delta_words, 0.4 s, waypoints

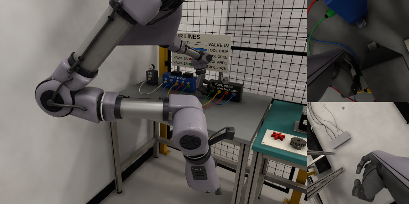R 159 437 509, 33 55 77, 6 80 -60, 5, tips 15 32 109, 22 61 109, 5 43 74, -11 40 66, -27 37 60. L 353 517 1336, 71 59 -40, 59 -80 -12, 0, tips 13 -39 107, 21 -53 109, 5 -44 63, -12 -43 56, -28 -40 51. Base. Camera 559, -1 39 92, 100 2 0

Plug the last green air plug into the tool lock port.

R right 2 away 3 tipaway 0 close 1t501500500i500500500m500500499r500501500l500501499 L right 4 up 6 away 3 tipaway 0t503497499i500505498m500500504r500502503l500501503 B501500500
